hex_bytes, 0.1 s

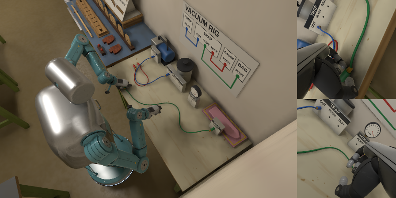R -29 1086 503, 10 99 7, 84 -12 53, 14, tips 17 26 106, 17 68 108, 6 43 74. L -252 1180 772, -3 98 20, -99 0 -16, 14, tips 17 -26 106, 17 -68 108, 7 -43 74. Base. Camera 1179, -5 87 49, 100 6 0

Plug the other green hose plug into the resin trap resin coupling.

800800800800800800DB0800800800800800800800800800803801810800800800D96800800800800800800800800800800800800
